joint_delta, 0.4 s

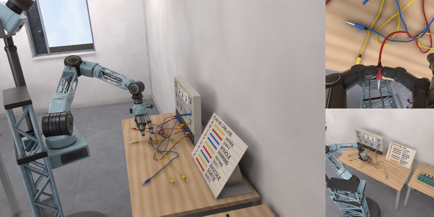R joints -66 63 -84 124 61 66 44, 560 21 123, -6 -14 -99, -7 -99 14, 6, tips 0 -16 158, 30 105 171, 0 13 160, -30 105 171. Torso joints 470. Base. Camera -82 -1439 888, 45 81 -37, 86 -51 -7

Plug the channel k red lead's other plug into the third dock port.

R527423528438436446181494t500511494i500496503m500482490r500496502 B500500500
